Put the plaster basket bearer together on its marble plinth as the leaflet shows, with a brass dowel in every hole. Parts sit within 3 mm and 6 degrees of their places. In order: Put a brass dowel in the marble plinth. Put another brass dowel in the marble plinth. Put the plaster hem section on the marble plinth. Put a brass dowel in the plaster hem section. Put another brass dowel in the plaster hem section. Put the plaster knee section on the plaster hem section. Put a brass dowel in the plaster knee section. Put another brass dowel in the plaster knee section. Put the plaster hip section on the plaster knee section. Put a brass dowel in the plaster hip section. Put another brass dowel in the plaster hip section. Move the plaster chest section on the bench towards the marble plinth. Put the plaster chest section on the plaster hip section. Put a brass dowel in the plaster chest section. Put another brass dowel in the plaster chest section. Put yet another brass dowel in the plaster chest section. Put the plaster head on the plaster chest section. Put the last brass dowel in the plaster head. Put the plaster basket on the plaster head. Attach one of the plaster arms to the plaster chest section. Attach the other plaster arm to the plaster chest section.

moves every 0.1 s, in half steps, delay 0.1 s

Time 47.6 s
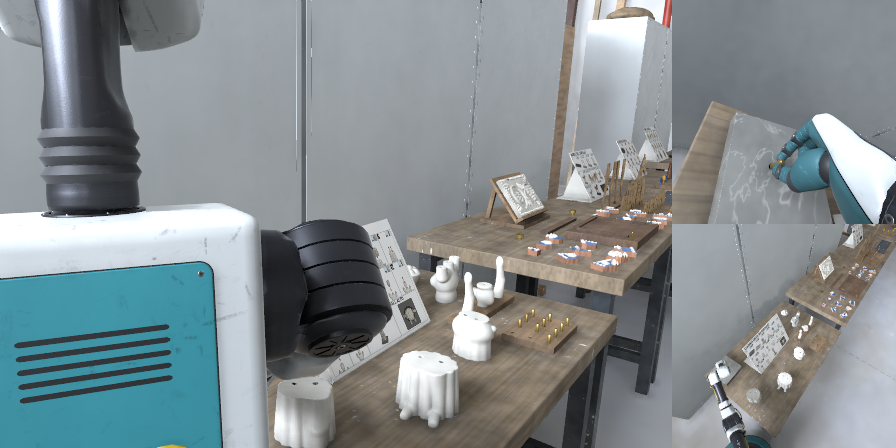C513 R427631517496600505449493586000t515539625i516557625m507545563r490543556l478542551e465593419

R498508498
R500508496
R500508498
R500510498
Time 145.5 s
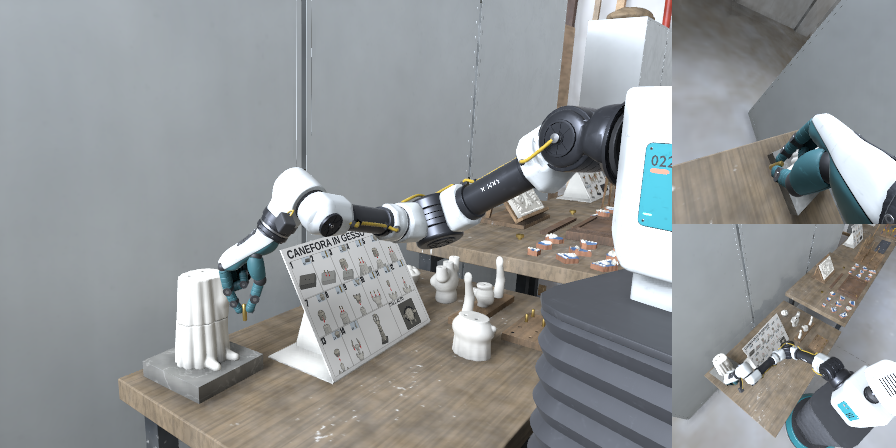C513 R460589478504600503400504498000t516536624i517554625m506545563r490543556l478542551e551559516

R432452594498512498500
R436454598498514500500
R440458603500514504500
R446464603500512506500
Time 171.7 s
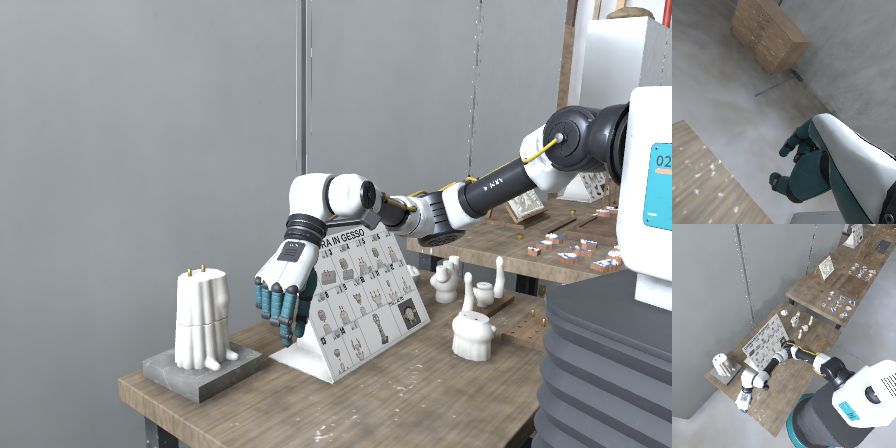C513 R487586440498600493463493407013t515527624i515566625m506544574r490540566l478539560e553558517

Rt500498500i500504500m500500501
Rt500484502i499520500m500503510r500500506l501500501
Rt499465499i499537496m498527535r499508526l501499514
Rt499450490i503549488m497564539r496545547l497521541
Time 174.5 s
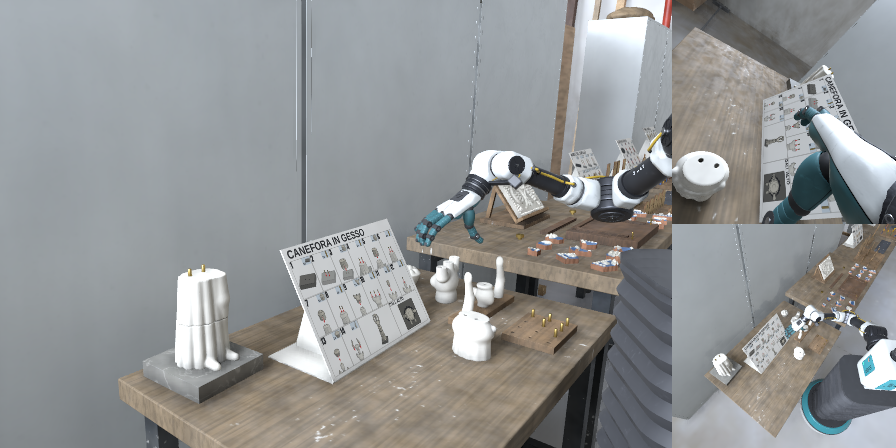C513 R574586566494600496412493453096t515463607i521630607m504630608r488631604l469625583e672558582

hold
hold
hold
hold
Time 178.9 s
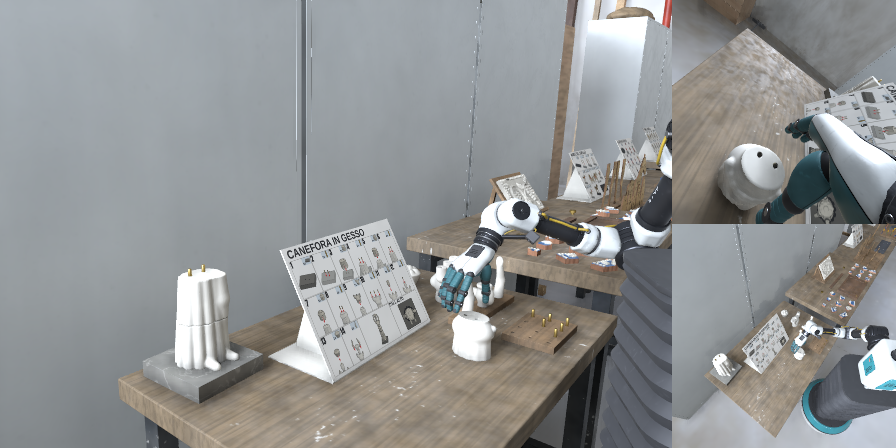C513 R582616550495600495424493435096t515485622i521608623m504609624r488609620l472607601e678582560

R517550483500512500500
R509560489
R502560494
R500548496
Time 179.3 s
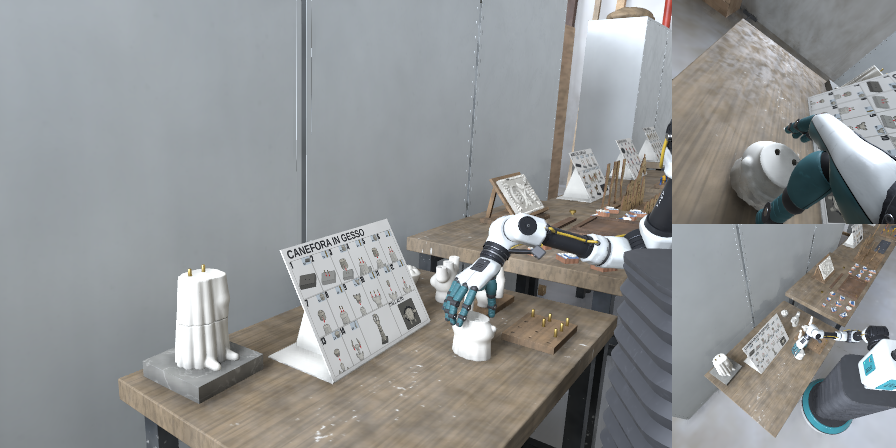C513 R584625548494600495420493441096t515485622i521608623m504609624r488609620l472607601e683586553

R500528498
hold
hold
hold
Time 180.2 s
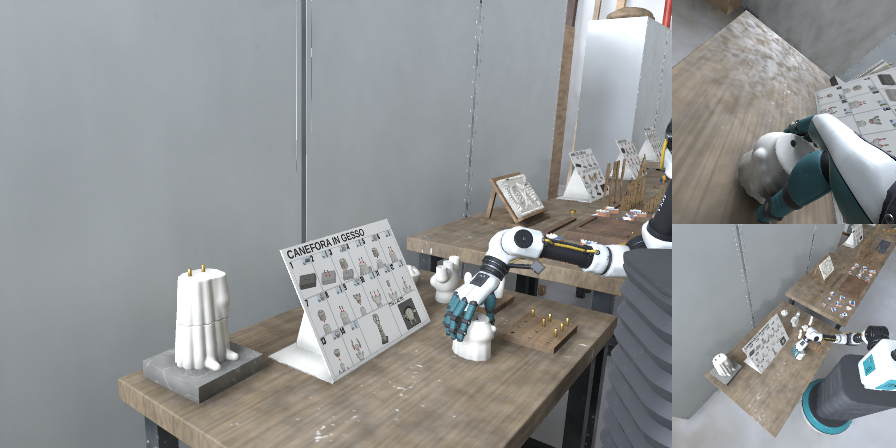C513 R584632548494600496420493441096t515490623i521602625m504604625r488604621l472602604e682588550

Rt500497499m500495500r500494500l500503498
Ri500497500m500496500r500494500
Ri500496500m500496500r500494500l500503498
Ri500495500m500495500r500494500l500503498
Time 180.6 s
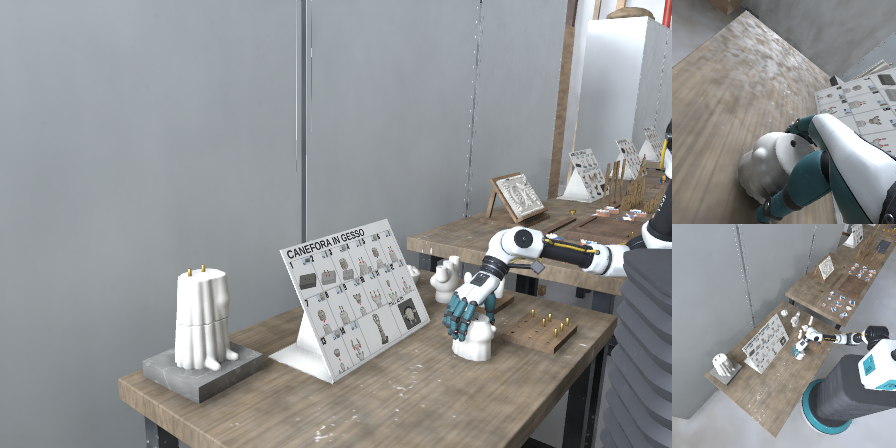C513 R584632548494600496420493441094t515489623i521596625m504599626r488598621l472603603e682588550

Rm500496500r500494500
Ri501496500m500495500r500494500
Ri500496500m500495500r500494500
Ri500501500m500495500r499495500
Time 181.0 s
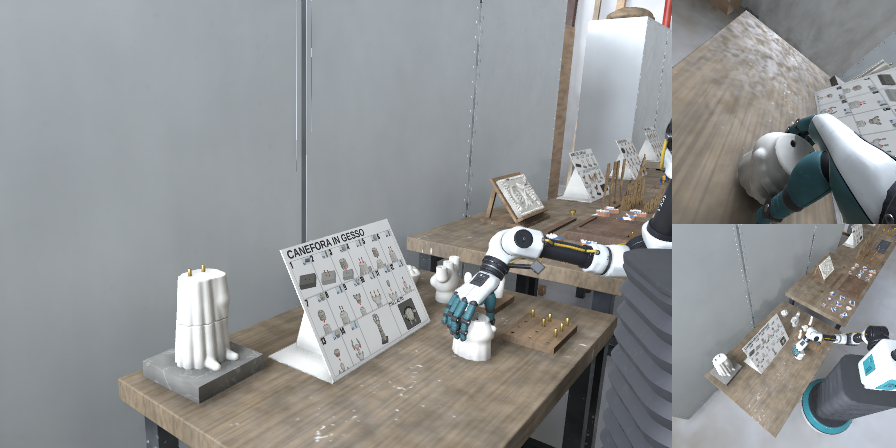C513 R584632548494600496420493441090t515487623i521591625m504593626r488589621l472606601e682588550

Ri500501500m500495500r500499500
Rt500503501i500498500m500499500r500499500
Rt500513503i500492500m500497499r500498500
Rt500524504i500486500m500494499r500497500
Rt501530503i500484500m500492499r500496500l500499500
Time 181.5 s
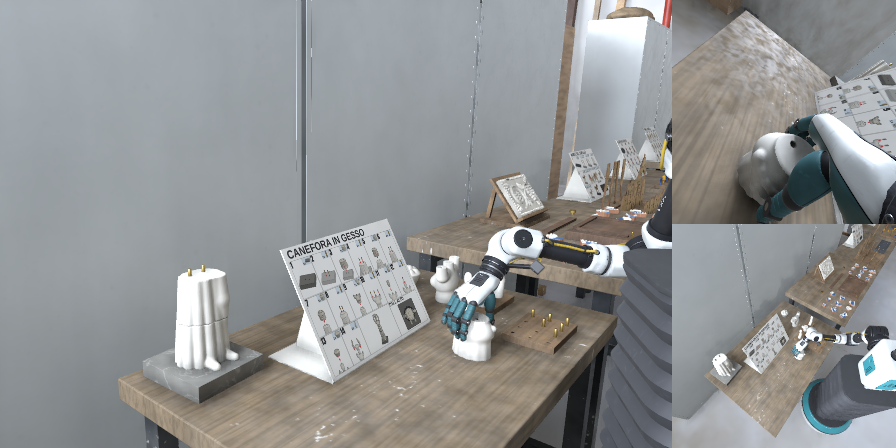C513 R584632548494600495420493441084t515491624i521589625m504589626r488587621l472607600e682588550

Ri499485499r500495500
Rt500529502i499480498m500487499
Rt500528502
Rr501495500
R500498498500502500500m500489498
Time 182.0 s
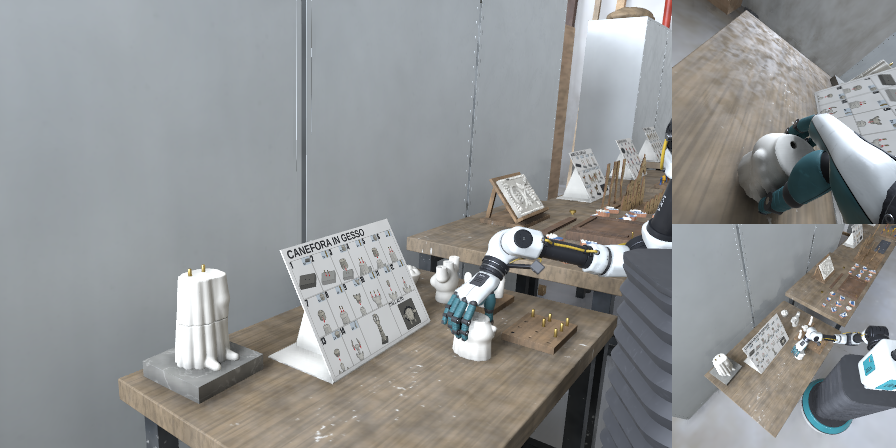C513 R584632548495600496420493440076t516496625i521587625m504587625r487585621l472606601e682588550

hold
hold
R500478500500500500500
R500456502
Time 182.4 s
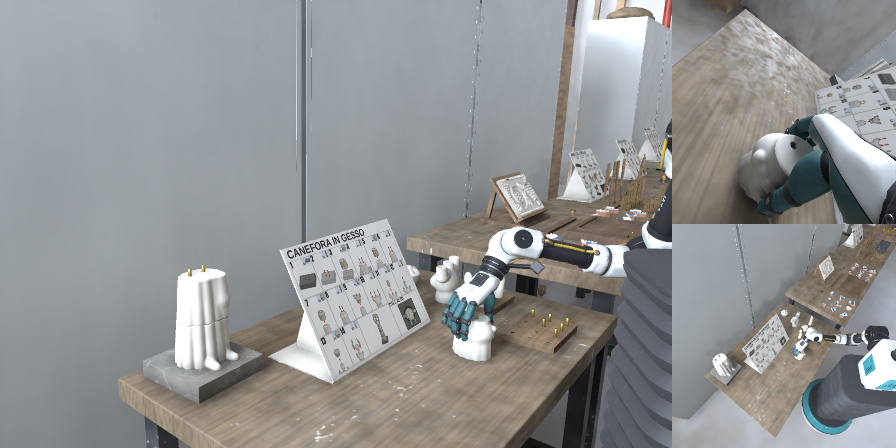C513 R584632548495600496419493441076t516496625i521587625m504587625r487585621l472606601e682588549

R491438513500504502500
R486426527500510502500
R482416539500514502500
R479412545500516500500t498530502
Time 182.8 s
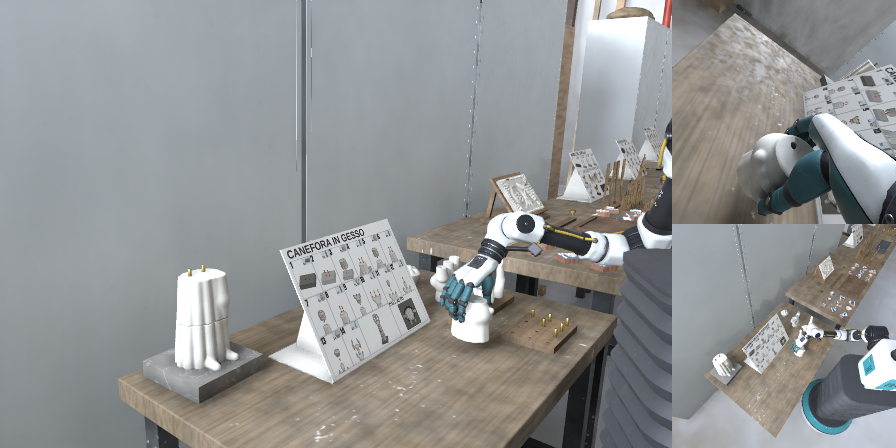C513 R583620552494600496417493445076t516496625i521587625m504587625r487584622l472606601e682584556

R479412545500516500500
R481416545502516500500
R486428537502514500500
R488442527500512500500
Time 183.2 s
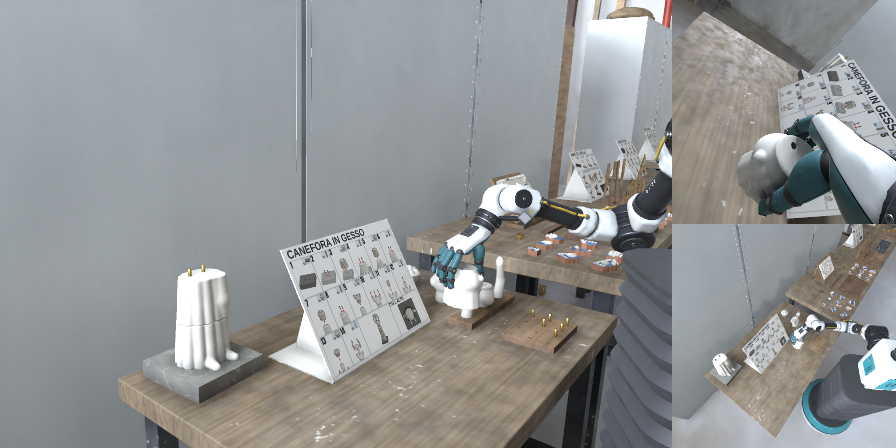C513 R578604562494600497411493455077t515495625i521586625m504587625r487585622l472606601e680574570

R493464514
hold
hold
hold
hold
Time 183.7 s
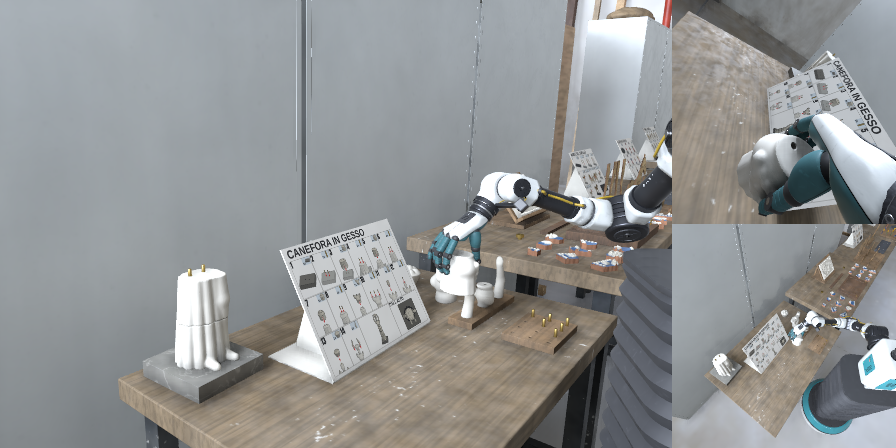C513 R577599565494600497409493458077t515495625i521586625m504587625r487585622l472606601e679569575

hold
B503502506
B509506517
B515511529
B521516541
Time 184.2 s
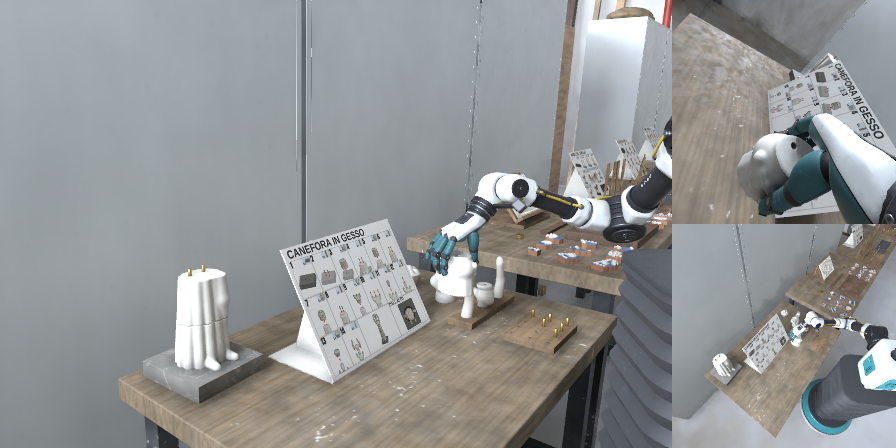C513 R574599562493600496411492456077t515495625i521586625m504587625r487585622l472606601e675569574

B526520551
B530523560
B533526567
B535528571
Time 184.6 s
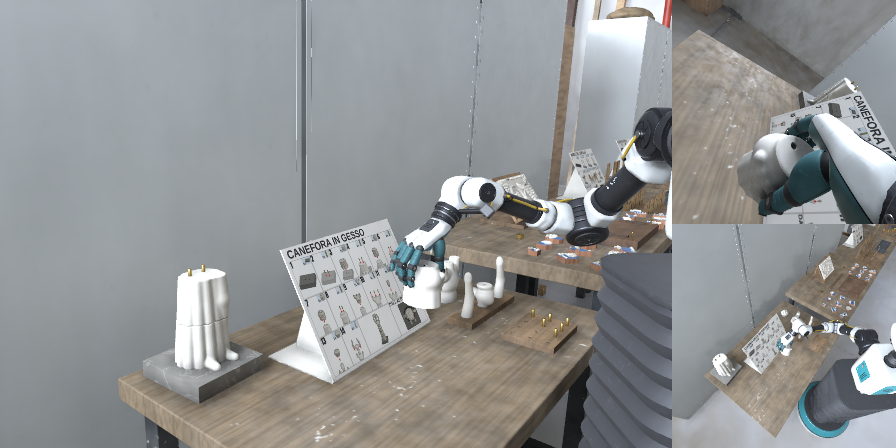C513 R548599539494600495418493443077t515495625i521586625m504587625r487585622l472606601e646569566

B537530575
B537530577
B537529575
B535528571
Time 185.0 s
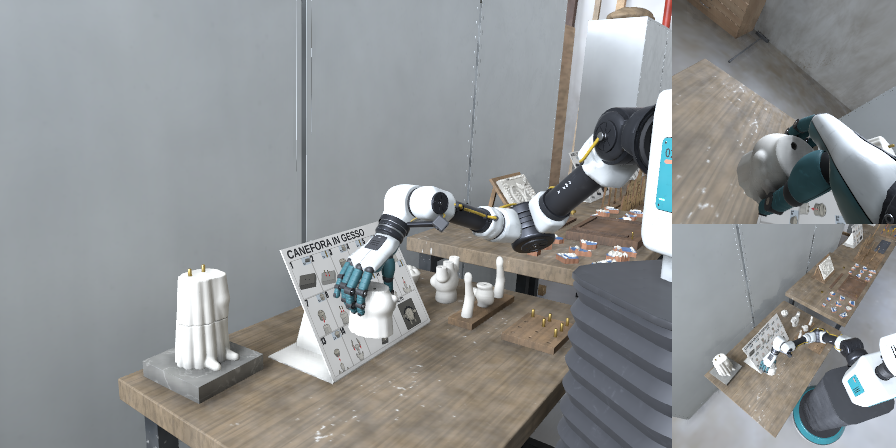C513 R521599504495600495431493428077t515495625i521586625m504587625r487585622l472606601e607569547

B533527567
B529523559
B526520552
B521516542
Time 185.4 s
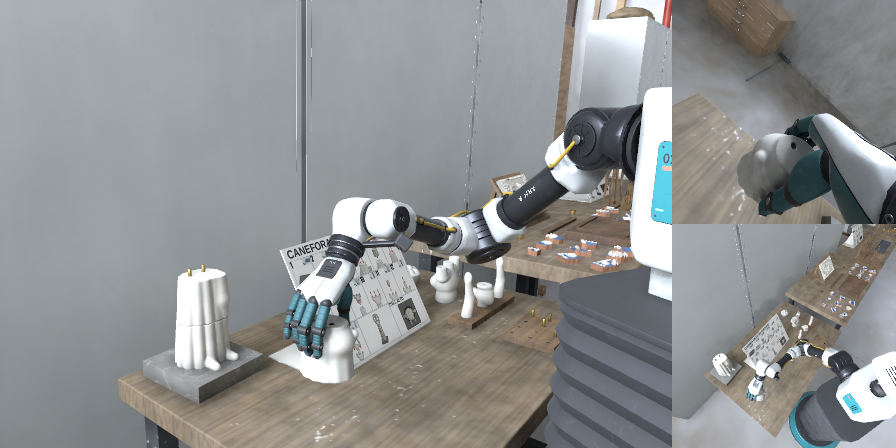C513 R498599456497600494449493414077t515495625i521586625m504587625r487585622l472606601e577569523

B515511530
Rt499529502m501490499 B509506517
hold
hold
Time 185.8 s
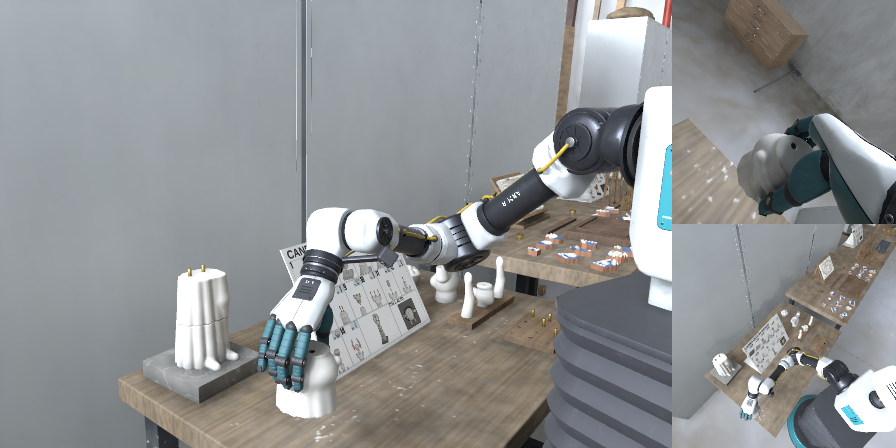C513 R492599435498600494458493409077t515495625i521586625m504587625r487585622l472606601e564568510

hold
hold
hold
hold
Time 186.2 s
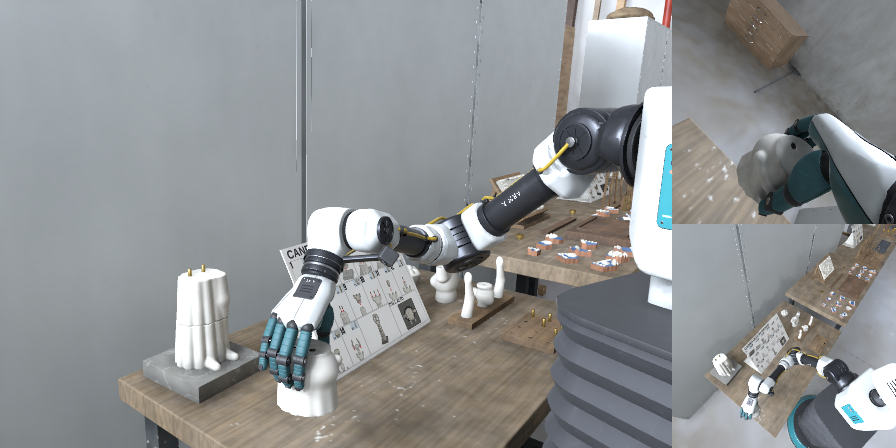C513 R493599436497600493458493409077t515495625i521586625m504587625r488585622l472606601e564569509

hold
hold
R483486513502510500500
R458480526504522498500
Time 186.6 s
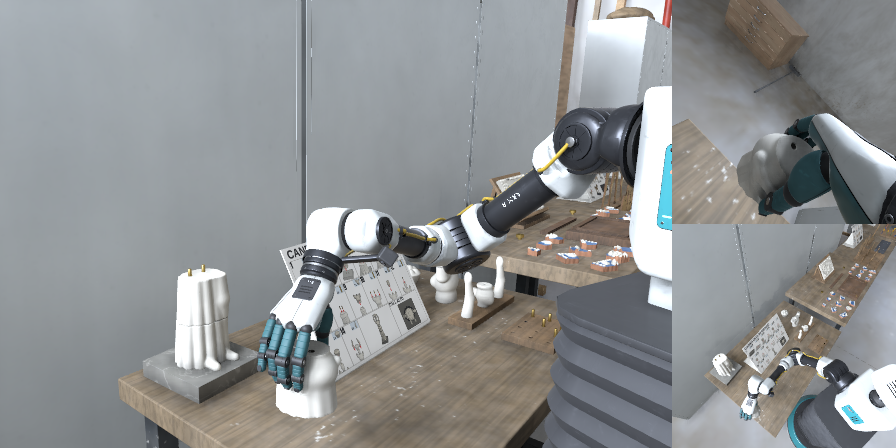C513 R492599436497600493458493409077t515495625i521586625m504587625r488585622l472606601e564569509

R438472538506532498500
R425468548506540498500
R418462557506544500500
R416458563504548500500
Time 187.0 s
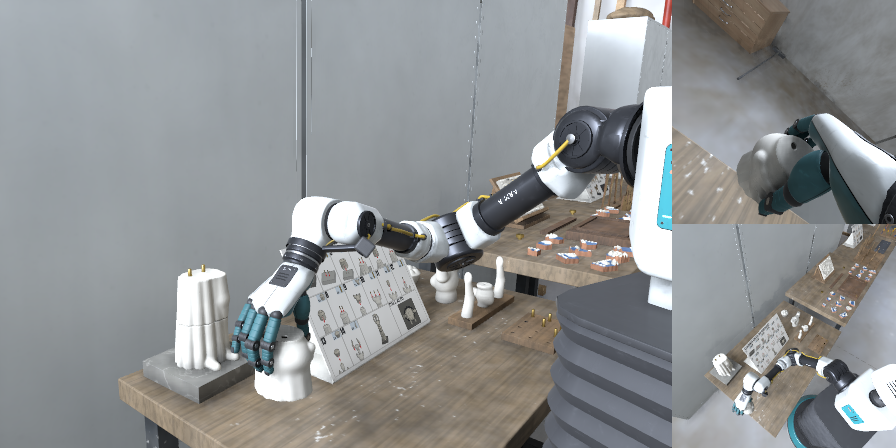C513 R483596442498600496443496418077t515495625i521586625m505587625r488585622l472606601e559567508

R420456567504548500500
R424456571504548500500
R427454576504550500500
R431456576504550500500
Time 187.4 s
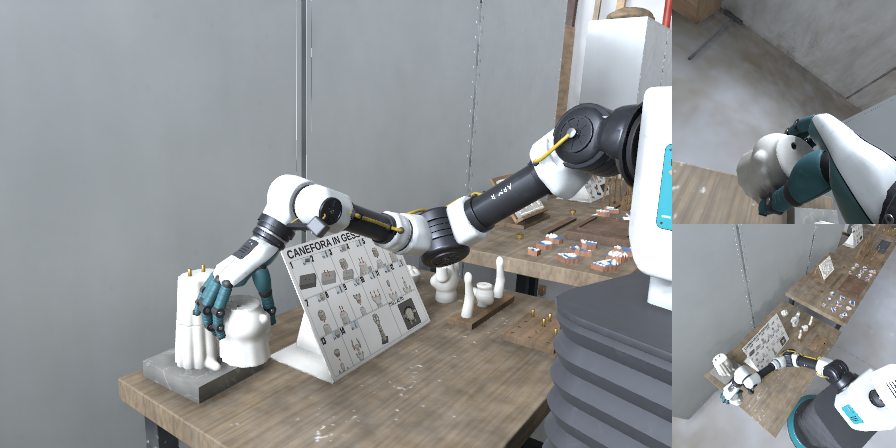C513 R463588457499600500417499445077t515495625i521586625m505587625r488585622l472606601e553564504

R435454578504550502500
R439452580504550502500t500528503
R445448587504550502500
R449448589504550502500
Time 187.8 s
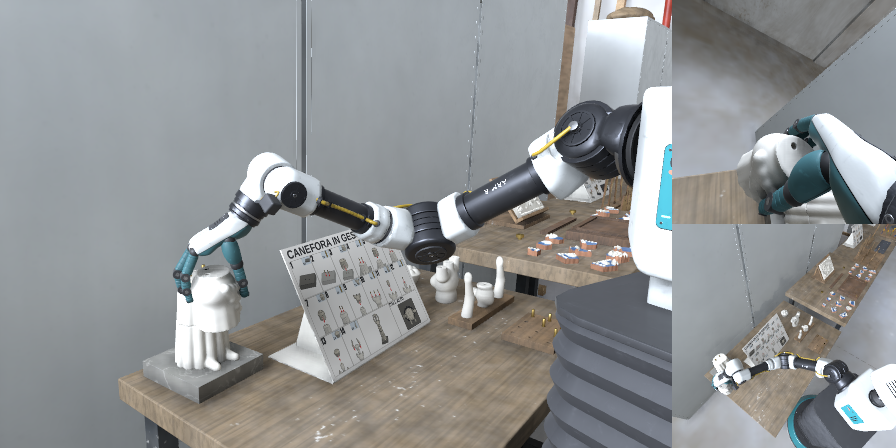C513 R448581474499600502403499477077t515495625i521586625m505587625r488585622l472606601e545561499

R454448591504550502500
R460448592502550502500
R466450594502550504500
R470454596502550506500
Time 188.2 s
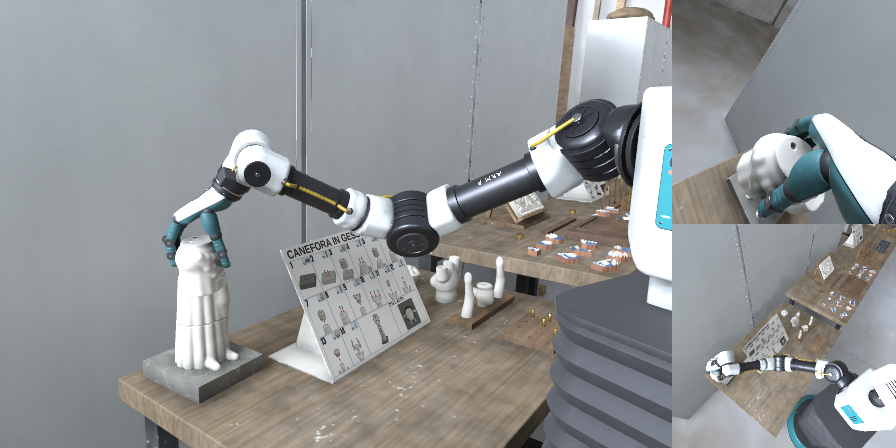C513 R438572493500600503401499513078t515494625i521587625m505587625r488585622l472606601e537554493

R478462595502548508500
R484470591502546508500
R491484576502538506500
R497496556502528506500
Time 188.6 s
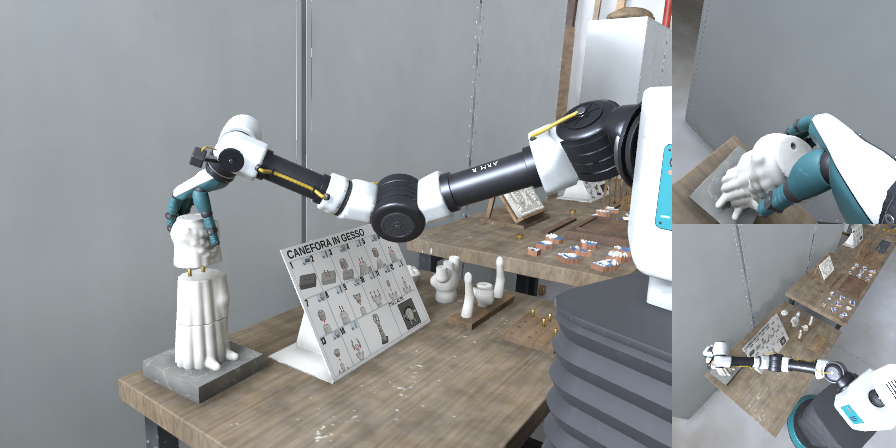C513 R432566512496600503411496546078t515494625i521587625m505587625r488585622l472606601e531546489

R502512530502516504500
R505520514
R506514502
hold
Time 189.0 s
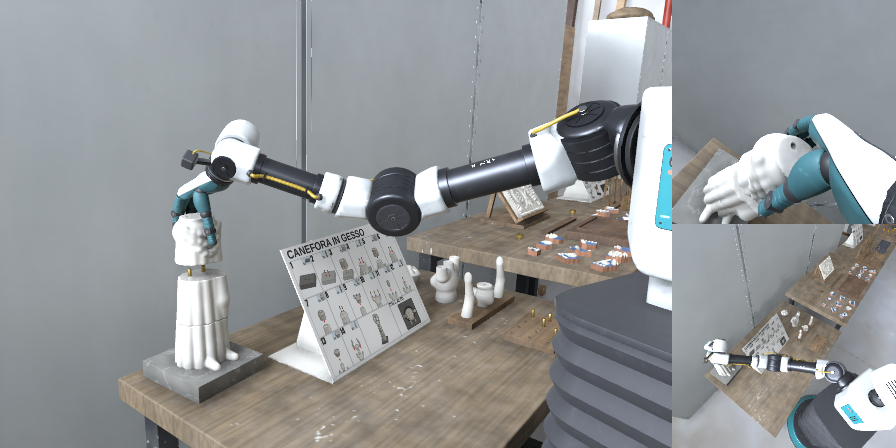C513 R430569520495600503419494558078t515494625i521587625m505587625r488585622l472606601e530544488

hold
hold
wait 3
R508490498
hold
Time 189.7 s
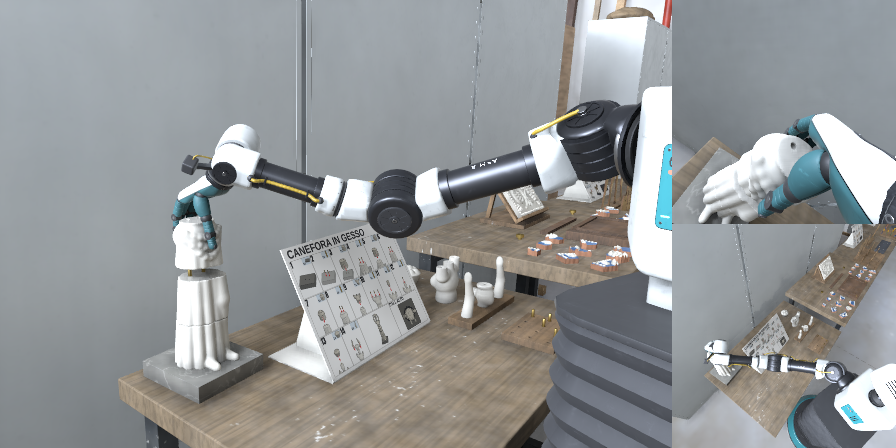C513 R430570520494600504418493557078t515494625i521587625m505587625r488585622l472606601e530545488

hold
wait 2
R508494500500502500500
R512498501500504500500
R512500503
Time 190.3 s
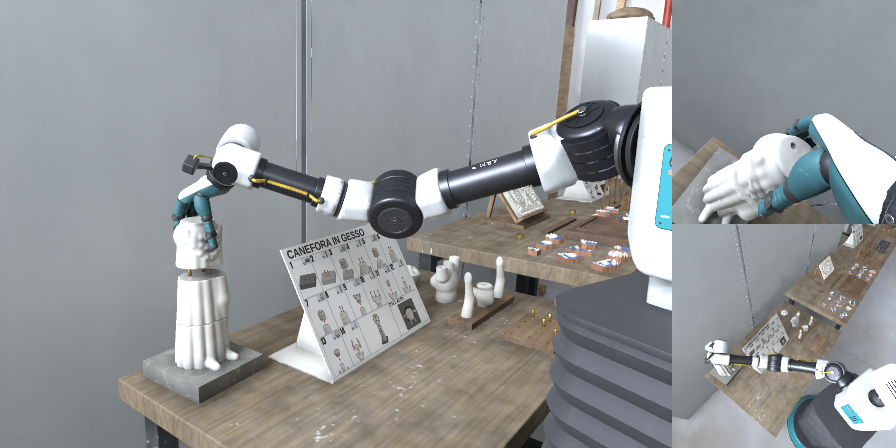C513 R431570520494600504419493558078t515494625i521587625m505587625r488585622l472606601e531545489

R508502500
R506502498
R506504496
R504504496502500496500
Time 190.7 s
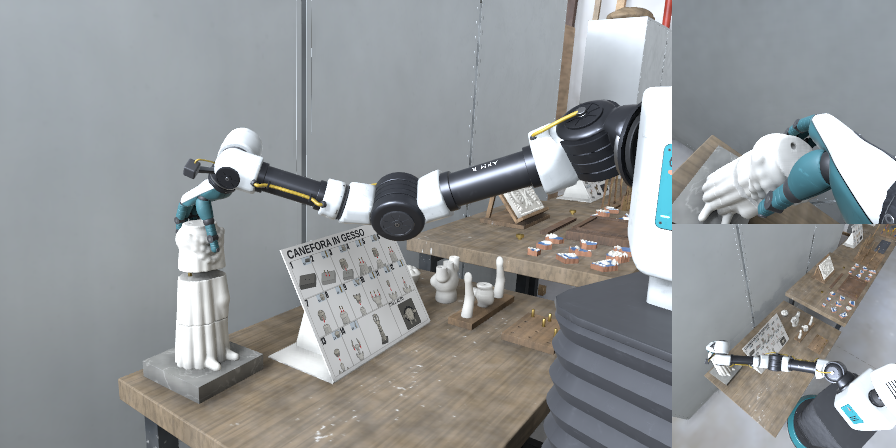C513 R431572521495600504419493559078t515494625i521587625m505587625r488585622l472606601e531547490

R502502494504500492500
R502500492504500494500
R506500494
R508502496
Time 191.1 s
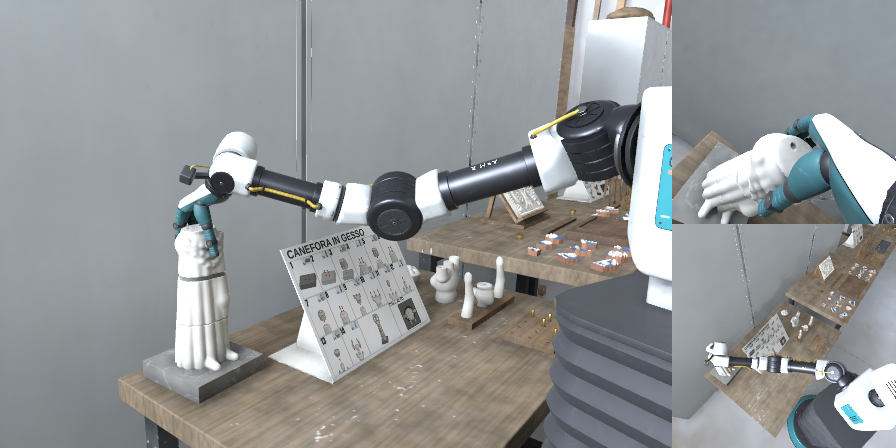C513 R431574520498600505419495559078t515494625i521587625m505587625r488585622l472606601e530546486

R508504498
R506506496
R506504496
hold
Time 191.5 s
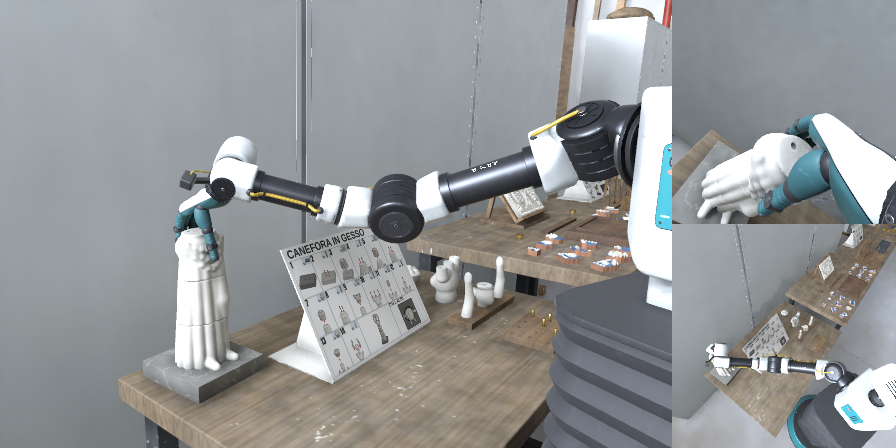C513 R431576521498600507419494559078t516494625i521587625m504588625r488585622l472606601e530547487

R506492496
Rt499528503
hold
hold
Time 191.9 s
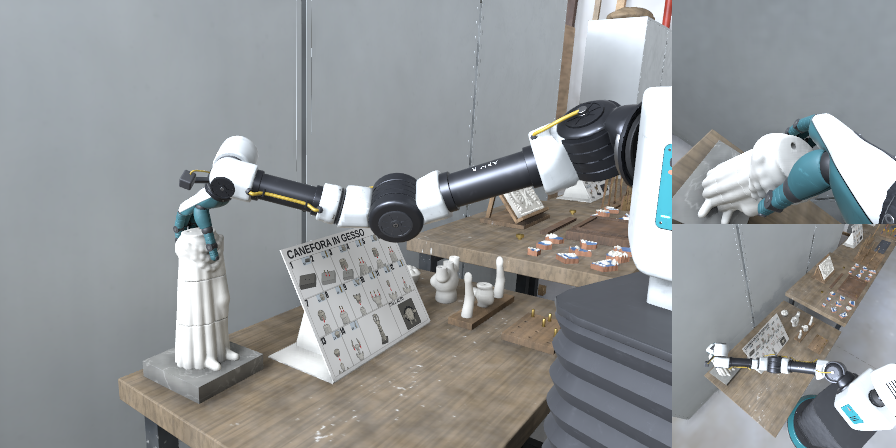C513 R431576520498600506419495559078t516495625i521587625m504588625r488585622l472606601e530546486

hold
hold
R506496496t499516503i499488500m500493500r500497500
R506494496t500503501i500498500m500499500r500499500
R506492496t500499500i500502500m500502500r500502500l500502499
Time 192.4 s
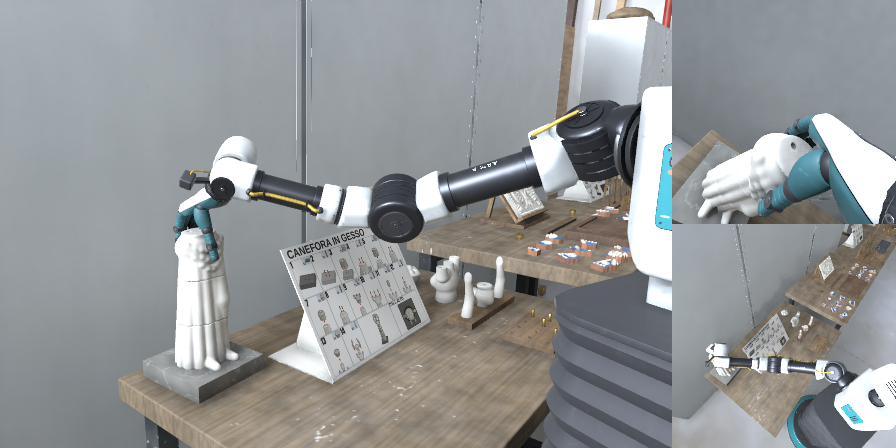C513 R431576520498600506419494559079t515494625i521588625m504588626r487585622l472606601e530547487

Rt500497499i500504500m500503500r500504500l500504497
R506492496t500493497i500510500m500511500r500511500l500508494
R506488498t500485493i500518498m500521498r501525498l500509493
R506468498t499490496i500514498m500518498r501521498l500505496
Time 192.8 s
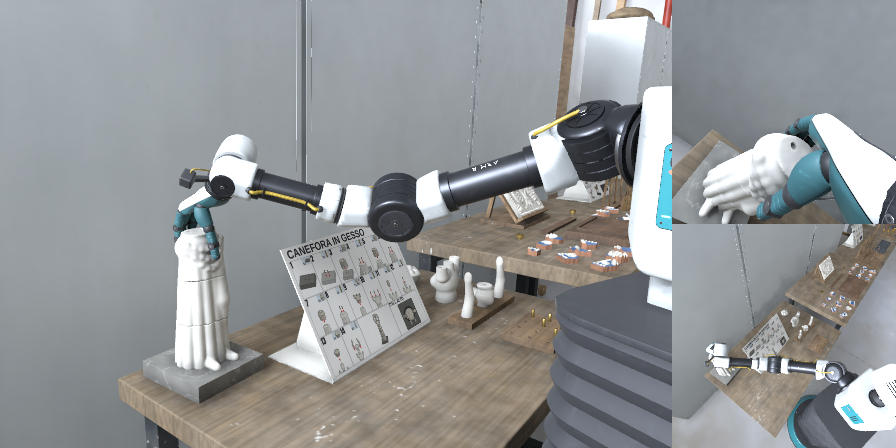C513 R431575520498600506419495559092t516489623i521596625m504596626r487594622l472611596e530546486

R504440500t499498499i500509497m500509498r500511498l500499501
R504408500t500504502i500502499m500500499l500495505
R504392498t500504502m500498500r500498500l500494505
R506398498
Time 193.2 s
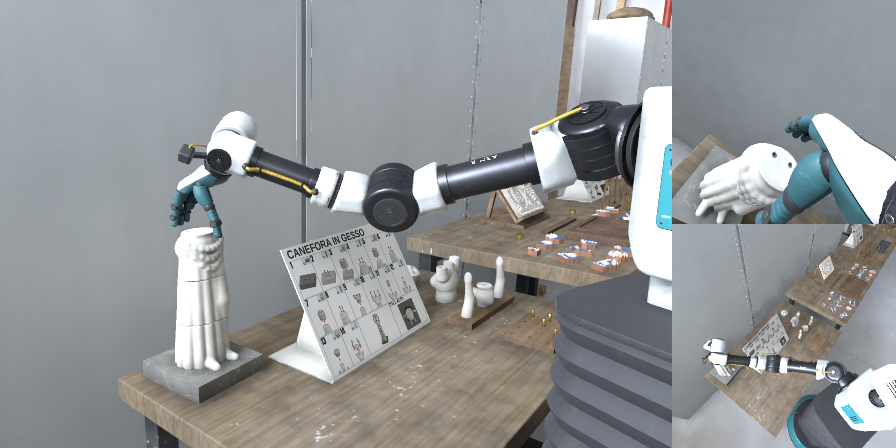C513 R431565520498600506419495559096t515484621i521608623m504609624r488610620l472613596e528542486

R506418498l500496503
R506452498
hold
hold
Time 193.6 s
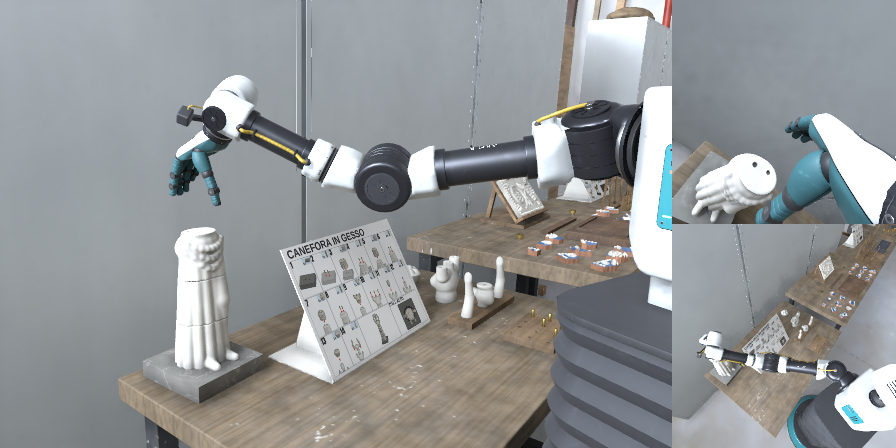C513 R432549520498600506419495559096t515486622i521608623m504608624r488609620l472608600e524532483

R504496500
hold
hold
Rm500499500
Ri498499500m500485500r500492502l500498501
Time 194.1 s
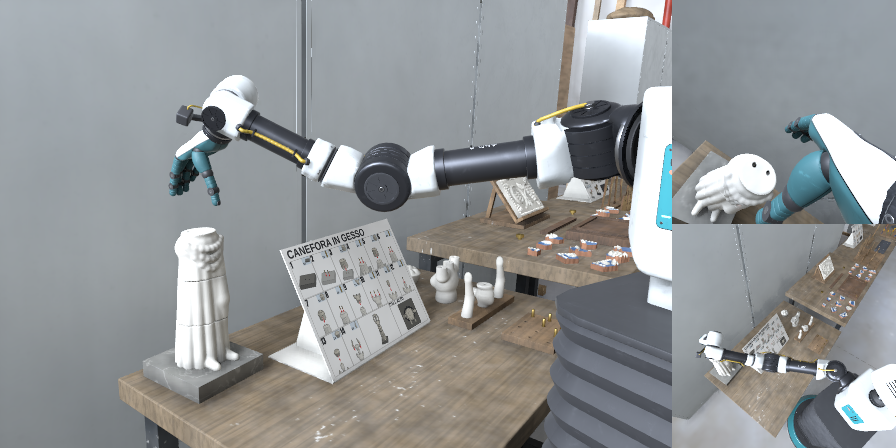C513 R431549520498600506419495559096t515486622i521608623m504608624r488609620l472607601e524532483

Rt500501501i496498501m500453487r500461497l502478507
Rt500502501i495498501m501441463r501436471l505447499
Ri496498501m502455456r502444451l507436471
Rr502472451l505458455
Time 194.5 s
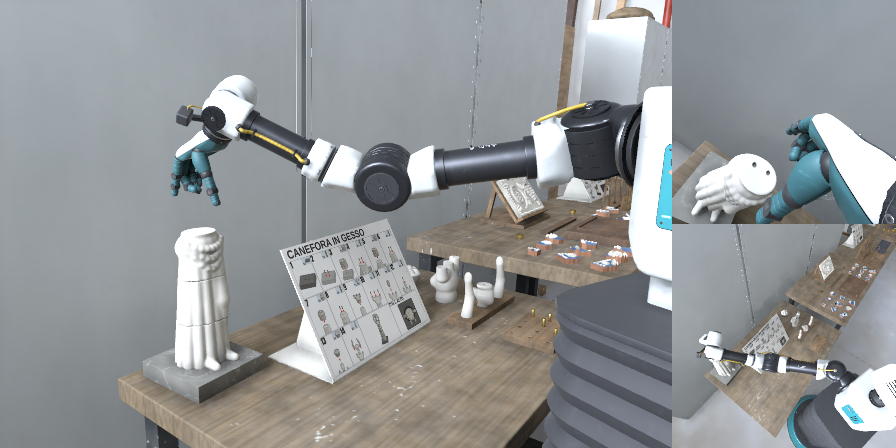C513 R431549520498600506419495559078t515487623i517606624m505553600r489554606l475567606e524532483

Rr501494476l502485463
Rm501498493l500500482
Rm500500495r500500498
Rm500500496r500500498 B499500498
